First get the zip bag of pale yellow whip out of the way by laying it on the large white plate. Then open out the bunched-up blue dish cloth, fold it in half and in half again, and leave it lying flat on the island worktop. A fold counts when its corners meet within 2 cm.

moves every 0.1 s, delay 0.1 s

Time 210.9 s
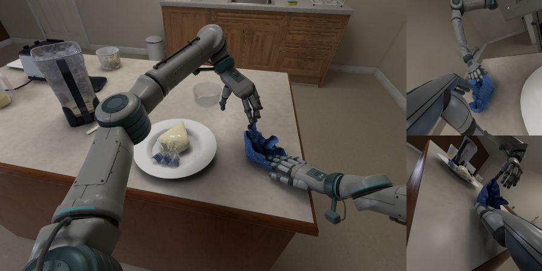C543 R561637338485597521444474579026t555604574i527640592m505651596r482642593l460620581e588543245 L531597380507600501429504570093t515511622i521396619m504395623r487394619l472398598e459567335

L536488487504500501500
L527492491503500501500e516497498
L515496495502500500500
hold
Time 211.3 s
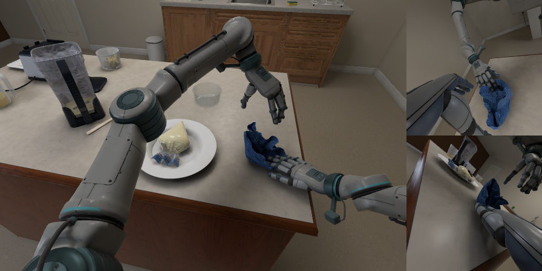C543 R561637338485597521444474579026t555604574i527640592m505651596r482642593l460620581e588544245 L543594376506600506429500570093t515511622i521396619m504395623r487394619l472398598e466565335

hold
hold
L499504503500501500500t500493500i500505502m500507500r500506500l500504502
L498509506499501501500t500487500i500511503m500513500r500512500l500508504
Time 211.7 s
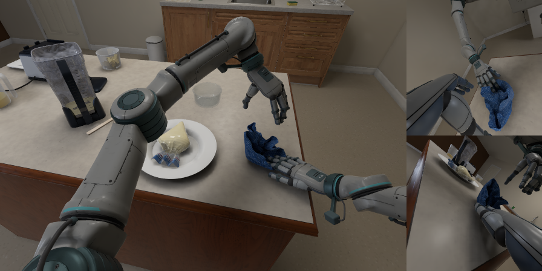C543 R561637338485597521444474579026t555604574i527640592m505651596r482642593l460620581e588544245 L542595376506600506429500571093t515509622i521397619m504396623r488396620l472399599e466565335

L498512508499501501500i500511503m500513500r500512500
L498512508t500490499i500510502m500512500r500511500l500505503
L498511507499501501500t500489500i500509501m500512500r500511500l501505502
L498511507499502501500t500489500i500514501m500512500r500511500l501507503
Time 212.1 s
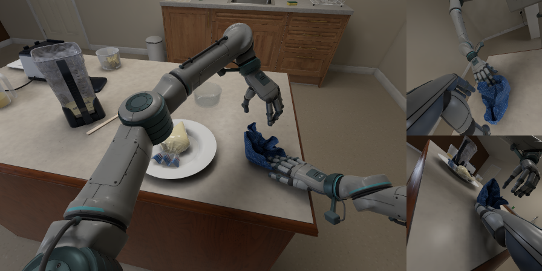C543 R561637338485597521444474579026t555604574i527640592m505651596r482642593l460620581e588544245 L542599379505600505430500572068t515494622i521411623m504413623r488411620l472408603e470567334

L499512507t500491500i500508500m500505500r500511500l500508503
L499512506500501501500t500494500i500506500m500505500r500505500l500508502
L499511504t500495500i500503500r500504500l500504501
L499511502t500503500i500503500m500502500l500505501
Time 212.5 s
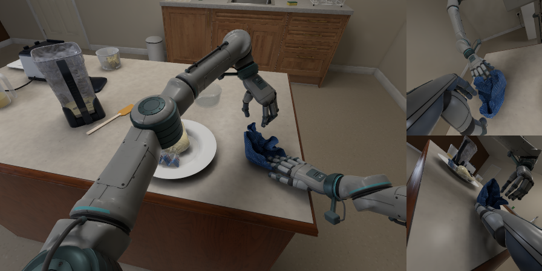C543 R561637338485597521444474579026t555604574i527640592m505651596r482642593l460620581e588544245 L541604382504600504432500573049t515484622i521421623m504421623r488421620l472417606e475569334

L499511501t500498500i500506500m500503500r500501500l500503501
L500511501t500499500i500501500m500501500l500499500
L500511501t500497500i500499500l500501500
L500511500t500498499i500499500m500501500
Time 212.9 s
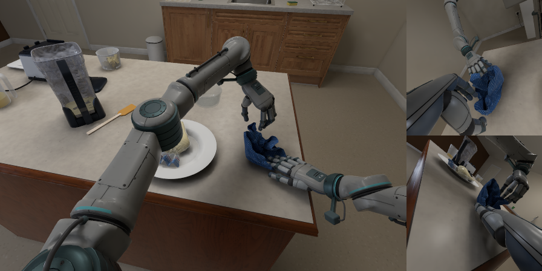C543 R561637338485597521444474579026t555604574i527640592m505651596r482642593l460620581e588544245 L541609382504600504432500573046t515483622i521424623m504423623r488422620l472418606e474571334

L500507500t500499500i500499500m499500500
Ll501502501
Lm500499500
hold
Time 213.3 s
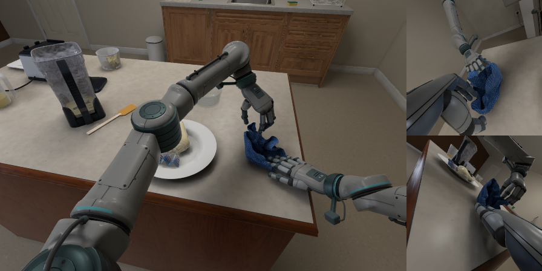C543 R561637338485597521444474579026t555604574i527640592m505651596r482642593l460620581e588544245 L541611382504600504432500573045t515482622i521423623m504423623r488422620l473421607e473572334

Lt500495500i500505500m500505500r500505500l500503501
Lm500505500l500505501
Lt500495500i500505500m500505500r500506500
Lt500496500i500505500m500505500r500506500l500505500
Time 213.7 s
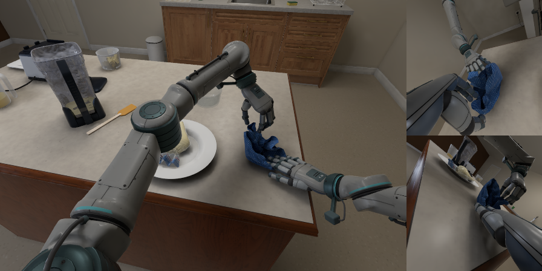C543 R561637338485597521444474579026t555604574i527640592m505651596r482642593l460620581e588544245 L541611382504600504432500573036t515478622i521428623m504427623r488427620l473426608e473572334

Lt500496500i500504500m500505500r500506500
Lt500496500i500505500m500505500r500506500l500504500
Lt500495500i500505500m500505500r500506500l500506500
Lt500495500i500505500m500505500r500506500l500506500
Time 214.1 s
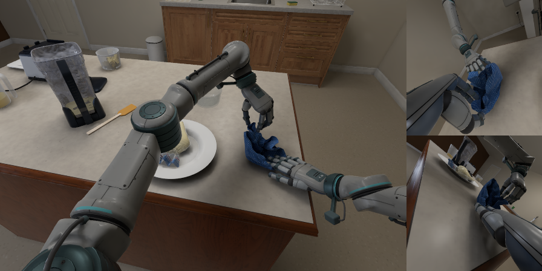C543 R561637338485597521444474579026t555604574i527640592m505651596r482642593l460620581e588544245 L541611382504600504432500573025t515473622i521434623m504434623r488435620l473431608e473572334

Lt500495500i500505500m500505500r500506500l500505500
Lt499495500i500505499m500505500r500506500l500504500
Lt499495500i500505499m500505500r500506500l500504500
Lt500495500m500505500r500506500l500504500
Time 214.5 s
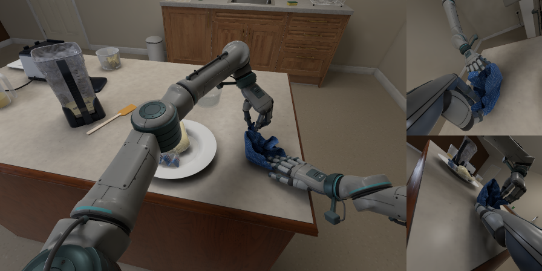C543 R561637338485597521444474579026t555604574i527640592m505651596r482642593l460620581e588544245 L541611382504600504432500573013t515467622i521440622m504440623r488442620l472438608e473572334

Lt500495500i500501500m500505500r500506500l500504500
Lt500495500m500505500r500506500l500504500
Lt500495500m500505500r500506500l500505499
Lt500495500i500504499m500505500l500505499
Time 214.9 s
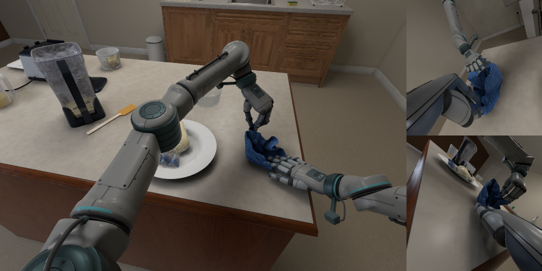C543 R561637338485597521444474579026t555604574i527640592m505651596r482642593l460620581e588544245 L541611382504600504432500573003t515461622i521441622m504446623r488450620l472443607e473572334

Lt500495500m500505500
Lt500495500i500504499m500505500l500501500
Lt500494500
Lt500493499i500502499
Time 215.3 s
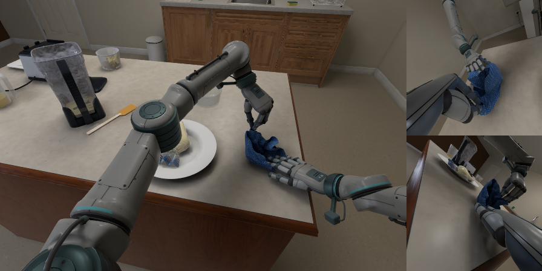C543 R561637338485597521444474579026t555604574i527640592m505651596r482642593l460620581e588544245 L541611382504600504432500573000t515458623i521445621m504450624r488452620l472446607e473572334

Li500503499l500504499
Li500502499
Li500495501
hold
hold
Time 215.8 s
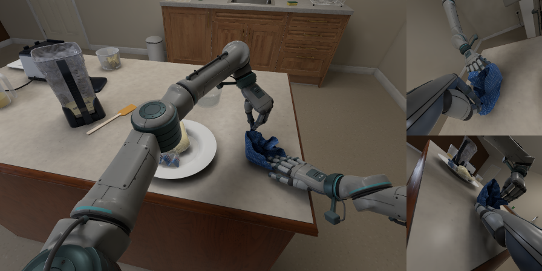C543 R561637338485597521444474579026t555604574i527640592m505651596r482642593l460620581e588544245 L541611382504600504432500573000t516456623i521443621m503449624r488452620l472450606e473572334

Li500498501
Lt499493497i500496501m501505498r500497500l501497501
Lt500489495i500499500m501506497
Lt500485493i500503499m501507496r500498500l500499500
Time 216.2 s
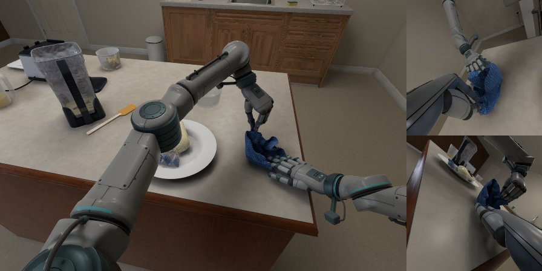C543 R561637338485597521444474579026t555604574i527640592m505651596r482642593l460620581e588544245 L541611382504600504432500573000t517453622i521438623m504449624r488450620l472447607e473572334

hold
hold
hold
hold
L504496496501501501500
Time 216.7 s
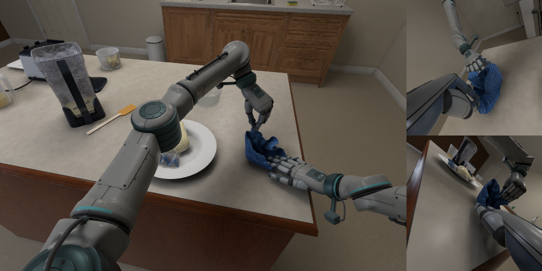C543 R561637338485597521444474579026t555604574i527640592m505651596r482642593l460620581e588544245 L541611382504600504432500573000t518448620i521437623m504452623r488449620l472448606e473572334

L507492493502501502500
L509492491502501502500
L510493490502501503500
L510495489503501503500m500504499
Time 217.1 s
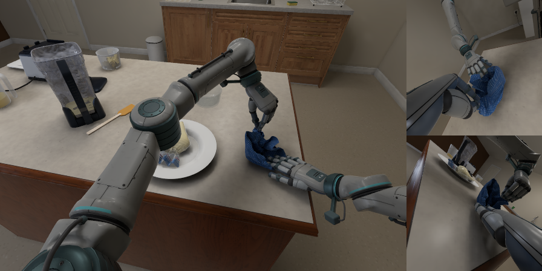C543 R561637338485597521444474579026t555604574i527640592m505651596r482642593l460620581e588544245 L544608379501600507433496574000t518448620i521437623m504452622r488449620l472448606e474569334

L510497489503501502500
L509499489503501502500t499492496
L510499488503501503500e500502500
L510499488502501503500e501501499
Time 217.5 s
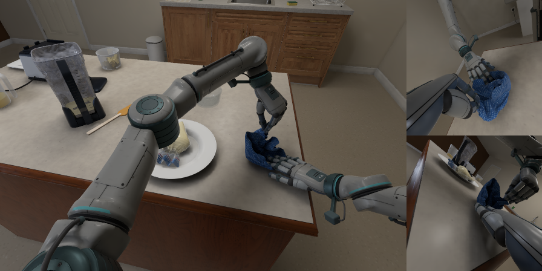C543 R561637338485597521444474579026t555604574i527640592m505651596r482642593l460620581e588544245 L548607374497599512434489574000t518448620i521437623m504454623r488449620l472448606e473568334

L509500489502501502500
L505500494
hold
hold
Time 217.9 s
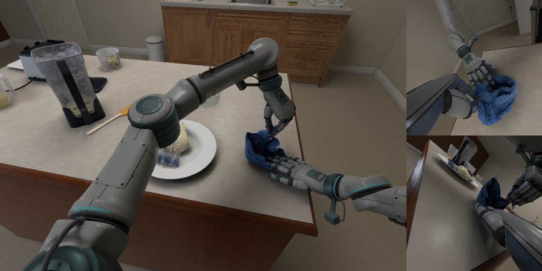C543 R561637338485597521444474579026t555604574i527640592m505651596r482642593l460620581e588544245 L551607371495599514435486575000t518448620i521437623m504454623r488449620l472448606e473568334

L503499496
L507499491501500500500
L509499489501501501500
L508499489
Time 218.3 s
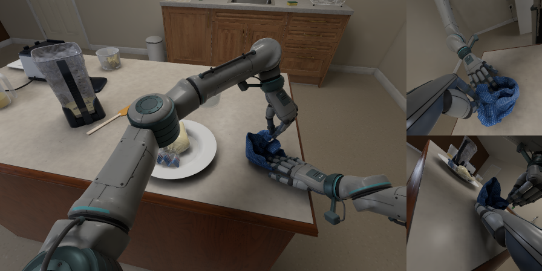C543 R561637338485597521444474579026t555604574i527640592m505651596r482642593l460620581e588544245 L552607368495599515435485575000t518448620i521437623m504454623r488449620l472448606e473567334

L508500490500501500500
L507502490501501500500
L507505490501501501500
L507507492501501501500
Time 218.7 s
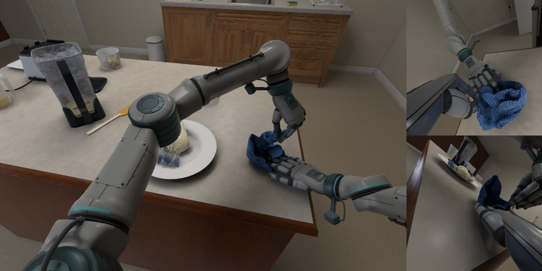C543 R561637338485597521444474579026t555604574i527640592m505651596r482642593l460620581e588544245 L556608364494599516437484576000t518448620i521437623m504454623r488449620l472448606e474567334

L507508492
L506508492500501500500
hold
L501501499
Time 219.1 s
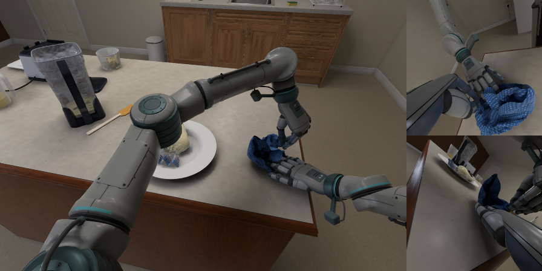C543 R561637338485597521444474579026t555604574i527640592m505651596r482642593l460620581e588544245 L558611360493598516438483576000t518448620i521437623m504454623r488449620l472448606e474568334

L500500500
hold
L500501500
L501504500
L502508499
L503509499
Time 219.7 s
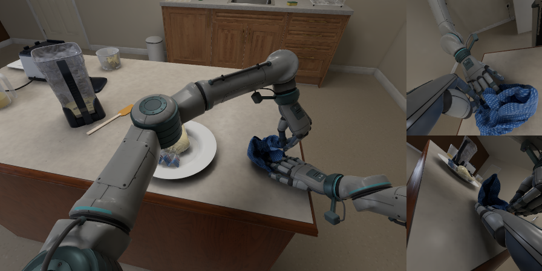C543 R561637338485597521444474579026t555604574i527640592m505651596r482642593l460620581e588544245 L559612360493598517438483576000t518448620i521437623m504454623r488449620l472448606e474569334

L504509499
L503510499
L502509499
L501505499
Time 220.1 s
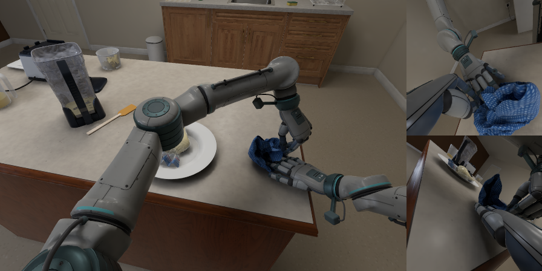C543 R561637338485597521444474579026t555604574i527640592m505651596r482642593l460620581e588544245 L560616360493598516438483577000t518448620i521437623m504454623r488449620l472448606e475570334

hold
L500500500
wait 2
Lt499494497m501501499l500499501
Lt498505500i499499500m499492501r499492501l498492502
